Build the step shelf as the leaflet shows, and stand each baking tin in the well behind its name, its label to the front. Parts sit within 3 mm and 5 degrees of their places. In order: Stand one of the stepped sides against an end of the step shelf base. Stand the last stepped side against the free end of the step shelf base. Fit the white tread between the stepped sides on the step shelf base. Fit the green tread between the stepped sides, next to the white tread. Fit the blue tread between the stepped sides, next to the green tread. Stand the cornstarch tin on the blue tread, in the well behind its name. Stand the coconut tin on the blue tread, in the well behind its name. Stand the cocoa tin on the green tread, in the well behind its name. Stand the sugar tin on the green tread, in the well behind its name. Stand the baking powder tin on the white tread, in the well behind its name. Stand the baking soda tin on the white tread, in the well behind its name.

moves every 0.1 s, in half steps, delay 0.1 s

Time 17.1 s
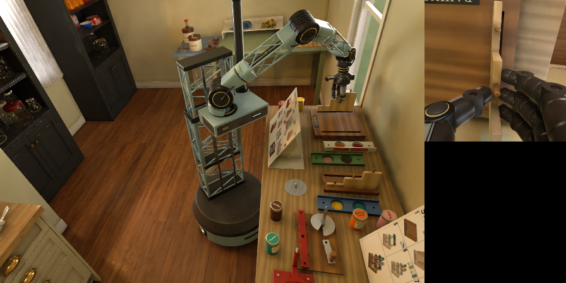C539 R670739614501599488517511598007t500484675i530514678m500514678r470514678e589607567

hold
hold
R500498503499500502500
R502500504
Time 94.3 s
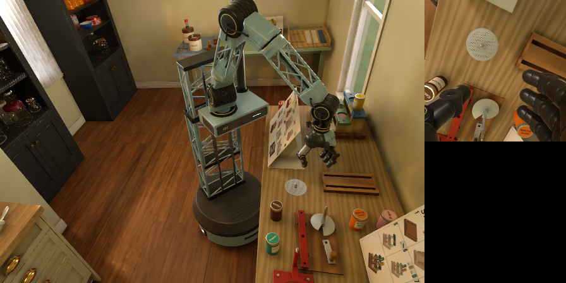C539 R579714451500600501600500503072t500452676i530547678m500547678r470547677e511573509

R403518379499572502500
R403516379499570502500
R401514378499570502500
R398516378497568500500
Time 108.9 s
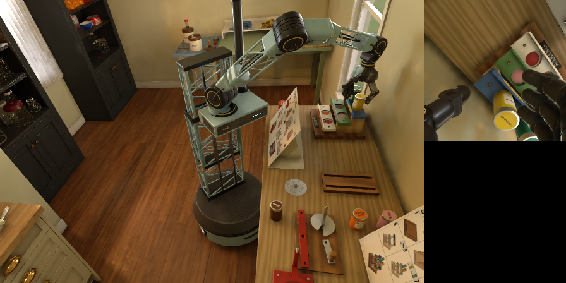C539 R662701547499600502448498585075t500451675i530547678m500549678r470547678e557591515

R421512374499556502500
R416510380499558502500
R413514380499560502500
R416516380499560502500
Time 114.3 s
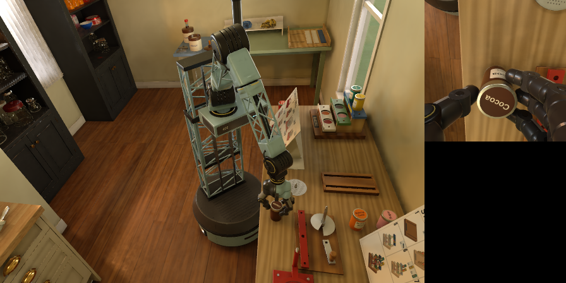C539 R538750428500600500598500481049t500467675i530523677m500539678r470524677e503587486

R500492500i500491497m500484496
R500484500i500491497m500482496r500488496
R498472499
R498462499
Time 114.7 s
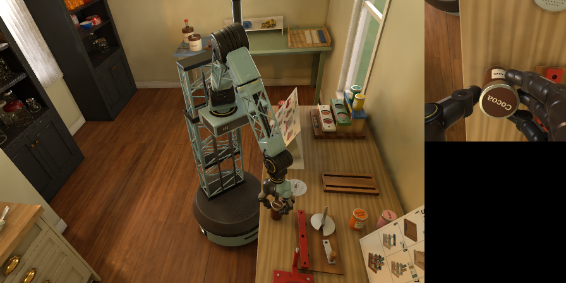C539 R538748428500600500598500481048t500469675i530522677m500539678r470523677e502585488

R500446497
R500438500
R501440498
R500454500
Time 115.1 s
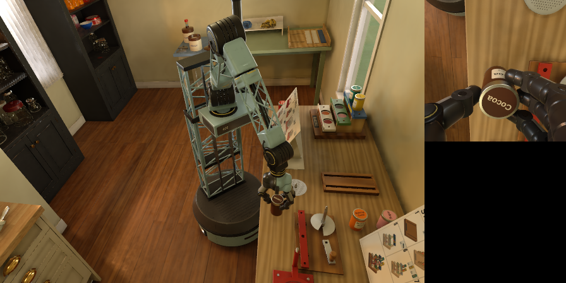C539 R538736428500600500598500481048t500469675i530522677m500539678r470523677e499580494

R498474499
hold
R500498500
hold
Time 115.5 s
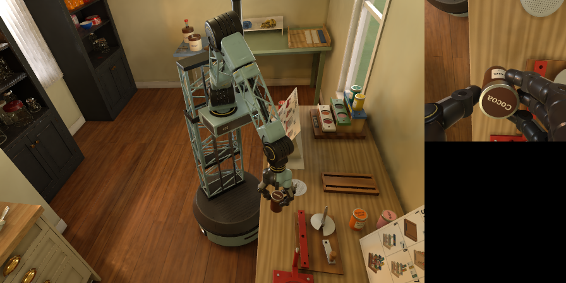C539 R537733428500600500598500481048t500469675i530522677m500539678r470523677e499579496

hold
hold
R509484508500498500500
R523470519500494500500
R550464540498488499500
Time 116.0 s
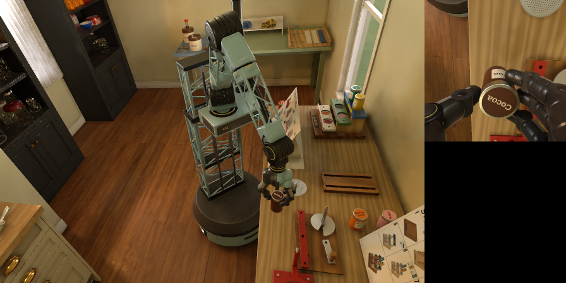C539 R538732428500600500598500481048t500469675i530522677m500539678r470523677e499578497

R574470554500480500500
R597470565501474498500
R610464574501470498500
R615458581500468497500
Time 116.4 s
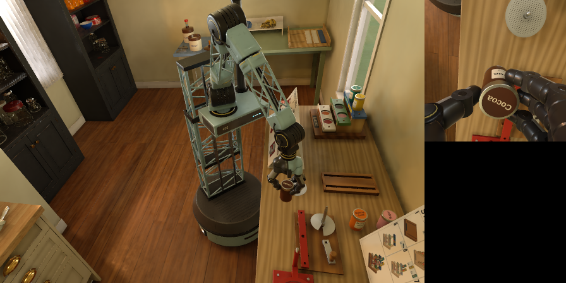C539 R552726438501600500600499494047t500469675i530522677m500539678r470523677e503574504

R618456583500466497500
R618458586500466497500
R616460586501466498500
R609460591501464498500
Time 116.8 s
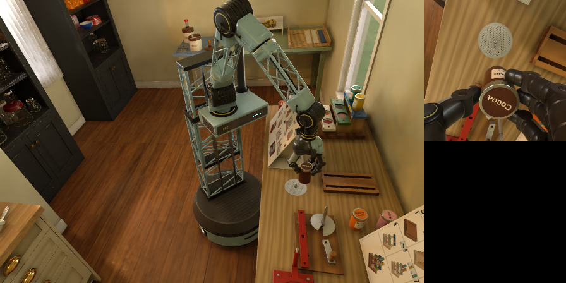C539 R578716457502600499598498520047t500469675i530522677m500539678r470523677e511570513

R603458592500464497500i500492498m500481496r500490497
R595458592500462497500
R589460593500462497500
R588462594500462497500
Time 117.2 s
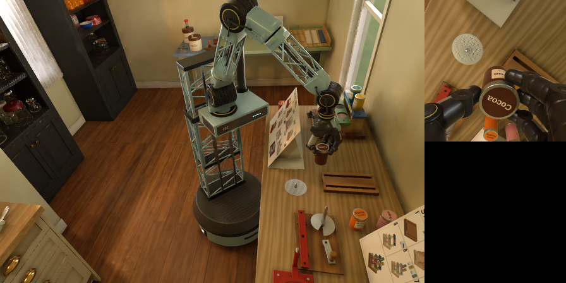C539 R599708476503600499589498545047t500469675i530522677m500539678r470523677e516569520

R587460602500462497500
R583456609500460497500
R579454611500460497500
R575454613500460497500e517500517
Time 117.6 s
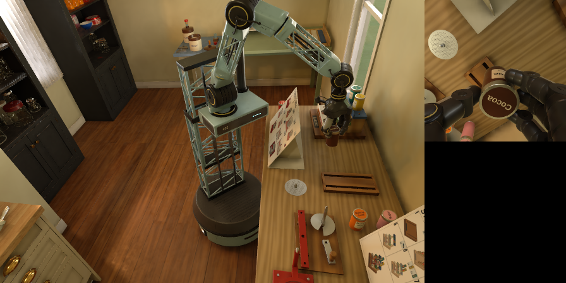C539 R617700497504600500574497567047t500469675i530522677m500539678r470523677e521568525

R573456616500460497500
R573460616500460497500
R573462616500460497500
R571460617498460496500
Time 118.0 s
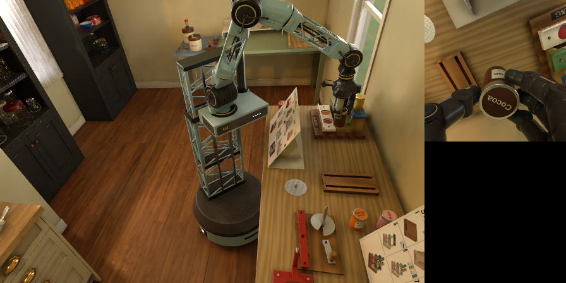C539 R630692517506600500555497583047t500469675i530522677m500539678r470523677e524568527

R567458619498462496500
R562456622498462496500
R558458621500462497500
R555464622498462499500
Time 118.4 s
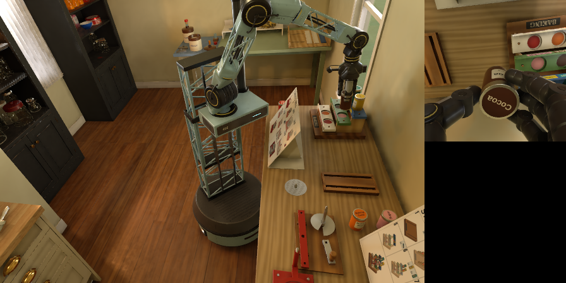C539 R644684542508600500530498595047t500469675i530522677m500539678r470523677e532570531

R552468627497464497500
R550476633498464496500
R545486634498464496500
R538514629497466497500
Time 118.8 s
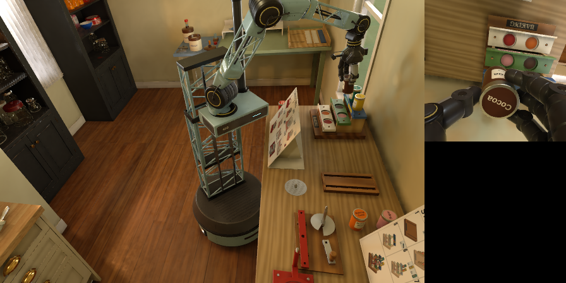C539 R656677571509600501501499600047t500469675i530522677m500539678r470523677e546575536

R535546623497468497500
R526586600500472497500
R520614569500476497500
R510632535500482497500
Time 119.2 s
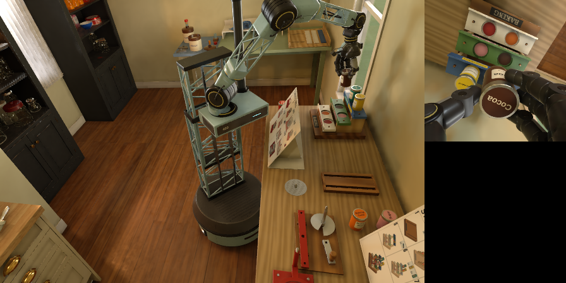C539 R663689593509600500480501598047t500469675i530521677m500539678r470523677e561583541

R503632518500486497500
R498616506500492497500
R496590502501496498500
R498558499
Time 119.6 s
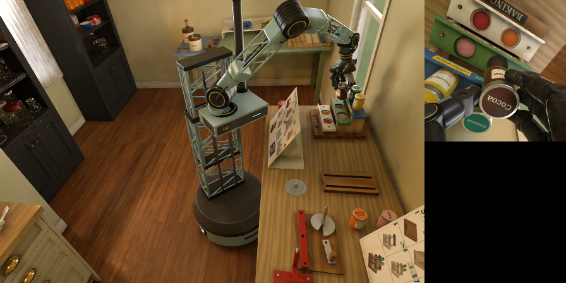C539 R664714598510599500471503596047t500469675i530521677m500539678r470523677e571591541

R497534497
R497512497
hold
hold
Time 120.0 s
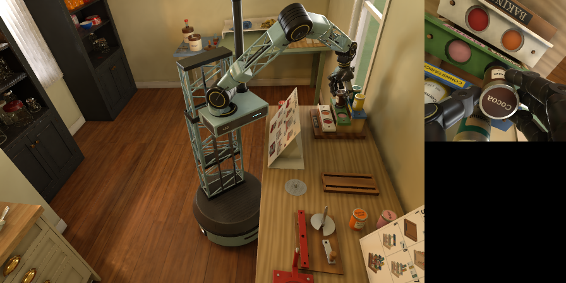C539 R663720598510599501471502596047t500469675i530521677m500539678r470523677e573593541

R500500500
hold
R498502499m500480495r500491498
R497508495500498500500
R497512495
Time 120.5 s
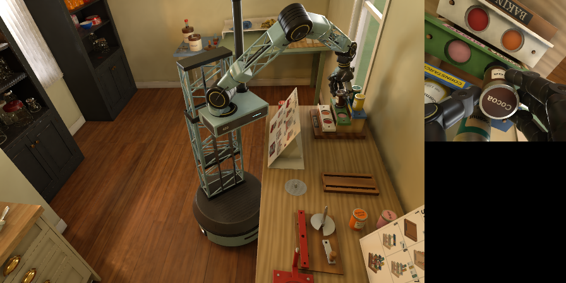C539 R663721597511599501471502596047t500469675i530521677m500539678r470523677e573593541

R497510497
R496506502
R494504500
R494504500
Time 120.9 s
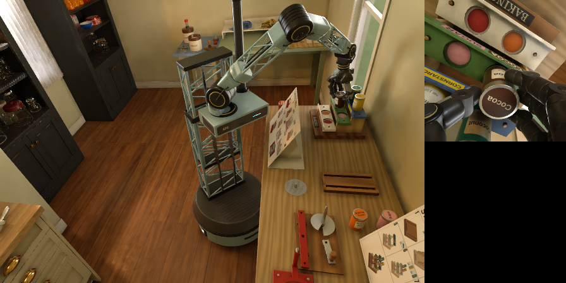C539 R663723597510599501470502595047t500469675i530521677m500539678r470523677e573594541

R497504500500500503500
R500504500502500507500e515518489
R504506498503500513500e524530484
R507508495501500514500
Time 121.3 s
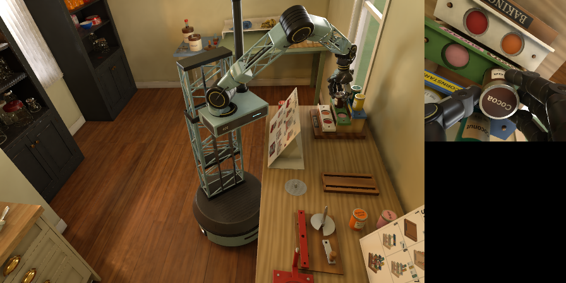C539 R663724597506600502470500595047t500469675i530521677m500539678r470523677e575597539

R505508497501500511500
R503506500
R500504500
hold
